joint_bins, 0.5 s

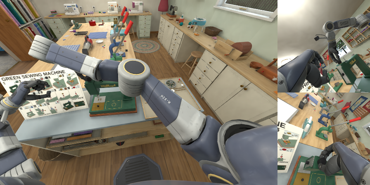R joints -38 99 -87 20 54 -92 77, 576 197 273, 0 0 -100, 93 -37 0, 18, tips 16 27 124, 25 58 126, 7 63 125, -10 43 56, -22 42 51. L joints 63 48 -30 59 126 -93 -76, 515 365 272, 46 -79 -41, -23 34 -91, 12, tips 17 -28 106, 17 -66 108, 6 -43 74, -10 -40 66, -21 -39 59. Torso joints 647. Base. Head -11 50. Camera 110 -11 624, 63 -13 -76, -20 -98 0

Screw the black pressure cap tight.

127 128 128 127 128 128 128 83 127 112 131 130 142 130 128 139 130 128 128 130 128 128 128 128 128 128 127 128 128 128 31 128 128 128 128 128 128 128 128 128 128 128 128 128 128 128 128 128 128 128 128 128
